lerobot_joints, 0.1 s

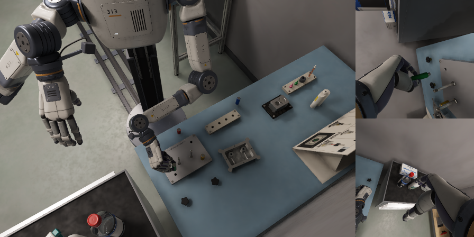R joints 85 32 -45 107 60 -115 53, 544 -155 550, 0 0 -100, 100 0 0, 96, tips 15 -12 123, 21 106 124, 4 106 125, -13 107 122, -28 104 102. L joints 36 8 -67 85 -24 -93 23, 570 73 134, 24 75 -62, -94 33 2, 4, tips 16 -34 124, 16 -60 125, 7 -44 62, -10 -43 56, -22 -42 51. Torso joints 860. Base. Camera 907 81 1156, -47 4 -88, 15 99 -4
{"right_j1.pos": 85.4, "right_j2.pos": 32.4, "right_j3.pos": -45.2, "right_j4.pos": 106.7, "right_j5.pos": 59.6, "right_j6.pos": -115.1, "right_j7.pos": 53.4, "right_grip.pos": 100, "right_thumb_x.pos": 15.0, "right_thumb_y.pos": -12.0, "right_thumb_z.pos": 123.1, "right_index_x.pos": 21.1, "right_index_y.pos": 105.6, "right_index_z.pos": 124.2, "right_middle_x.pos": 4.0, "right_middle_y.pos": 106.2, "right_middle_z.pos": 125.3, "right_ring_x.pos": -12.5, "right_ring_y.pos": 106.7, "right_ring_z.pos": 121.6, "right_little_x.pos": -28.1, "right_little_y.pos": 104.4, "right_little_z.pos": 102.2, "left_j1.pos": 35.8, "left_j2.pos": 7.9, "left_j3.pos": -67.2, "left_j4.pos": 84.6, "left_j5.pos": -24.0, "left_j6.pos": -92.6, "left_j7.pos": 22.6, "left_grip.pos": 4, "left_thumb_x.pos": 16.2, "left_thumb_y.pos": -33.7, "left_thumb_z.pos": 123.9, "left_index_x.pos": 15.7, "left_index_y.pos": -60.3, "left_index_z.pos": 124.8, "left_middle_x.pos": 6.8, "left_middle_y.pos": -44.5, "left_middle_z.pos": 62.3, "left_ring_x.pos": -10.1, "left_ring_y.pos": -42.6, "left_ring_z.pos": 56.0, "left_little_x.pos": -22.3, "left_little_y.pos": -41.6, "left_little_z.pos": 50.7, "t1.pos": 859.8, "forward.pos": 0.0, "left.pos": 0.0, "turn_left.pos": 0.0}

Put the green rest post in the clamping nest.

{"right_j1.pos": 85.5, "right_j2.pos": 32.4, "right_j3.pos": -45.1, "right_j4.pos": 106.6, "right_j5.pos": 59.7, "right_j6.pos": -115.2, "right_j7.pos": 53.4, "right_grip.pos": 100, "right_thumb_x.pos": 14.9, "right_thumb_y.pos": -11.9, "right_thumb_z.pos": 123.1, "right_index_x.pos": 21.1, "right_index_y.pos": 105.6, "right_index_z.pos": 124.3, "right_middle_x.pos": 3.9, "right_middle_y.pos": 106.2, "right_middle_z.pos": 125.3, "right_ring_x.pos": -12.6, "right_ring_y.pos": 106.7, "right_ring_z.pos": 121.6, "right_little_x.pos": -28.2, "right_little_y.pos": 104.3, "right_little_z.pos": 102.2, "left_j1.pos": 35.1, "left_j2.pos": 7.6, "left_j3.pos": -68.8, "left_j4.pos": 80.7, "left_j5.pos": -24.6, "left_j6.pos": -89.5, "left_j7.pos": 25.7, "left_grip.pos": 0, "left_thumb_x.pos": 17.2, "left_thumb_y.pos": -46.7, "left_thumb_z.pos": 120.0, "left_index_x.pos": 17.9, "left_index_y.pos": -46.9, "left_index_z.pos": 120.1, "left_middle_x.pos": 6.8, "left_middle_y.pos": -44.6, "left_middle_z.pos": 62.4, "left_ring_x.pos": -10.2, "left_ring_y.pos": -42.8, "left_ring_z.pos": 55.8, "left_little_x.pos": -22.0, "left_little_y.pos": -41.6, "left_little_z.pos": 50.6, "t1.pos": 858.8, "forward.pos": 0.0, "left.pos": -0.1, "turn_left.pos": 0.0}
